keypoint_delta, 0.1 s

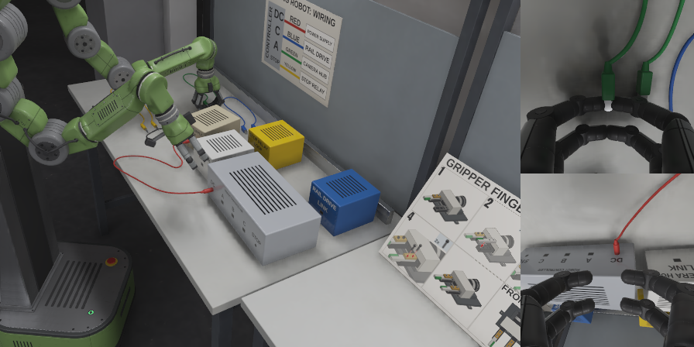R -118 768 1140, 48 87 5, -36 15 92, 30, tips 18 -23 130, 18 23 131, -18 23 130, -18 -23 131. L -135 915 1703, 8 100 3, 91 -8 40, 3, tips 19 10 130, 18 -9 131, -18 -6 129, -18 6 129. Base. Camera 1726, 4 57 82, 100 -7 0

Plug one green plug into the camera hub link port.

R500500500498501504502499496t500501500i500500500m500500500r500500500 L500471500496500497504500501t500494496i500511493m500509494r500491494 B500500500
